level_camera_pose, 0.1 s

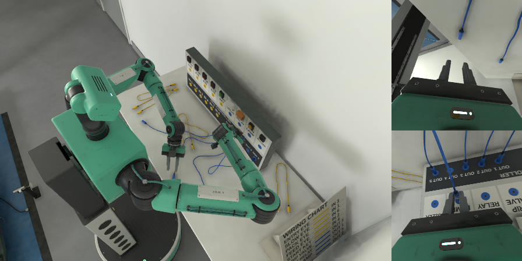R 234 1132 729, 54 77 35, -54 0 84, 13. L -113 1217 610, -10 77 -64, 99 0 -15, 30. Base. Camera 2127, 0 82 57, 100 0 0
R558783432554577535446500584013 L472804402490577436599500485030 B500500500

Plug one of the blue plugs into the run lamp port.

R558783432554577535446500584000
